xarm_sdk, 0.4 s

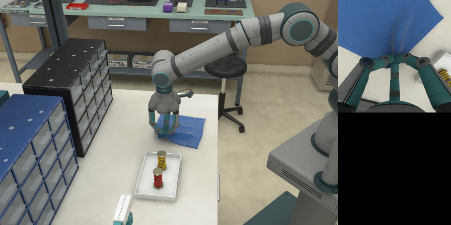R 485 416 42, 0 0 -100, -67 74 0, 5, tips 0 -11 179, 11 7 178, -11 6 179. Camera -307 1006 818, 65 -50 -57, -61 -79 -1
arm.set_servo_cartesian([485.4, 416.1, 42.4, -179.9, -0.2, -137.7])
arm.set_gripper_position(22)
arm.move_thumb(0.0, -11.2, 178.9)
arm.move_index(10.6, 7.1, 178.3)
arm.move_middle(-10.8, 6.5, 179.1)

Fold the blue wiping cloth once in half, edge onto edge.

arm.set_servo_cartesian([527.4, 381.9, 62.2, -179.9, -0.4, -137.7])
arm.set_gripper_position(0)
arm.move_thumb(0.0, 5.1, 169.3)
arm.move_index(-8.0, -4.8, 165.5)
arm.move_middle(9.1, -4.6, 165.2)
